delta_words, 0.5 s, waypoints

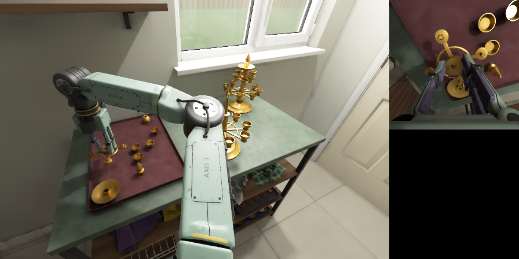R -324 414 425, 0 100 0, 100 0 4, 31. Base. Camera 521, 0 62 79, 100 0 0

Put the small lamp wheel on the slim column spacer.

R right 147 up 88 away 52 tipaway 2 ccw 9 close 9 B500500500
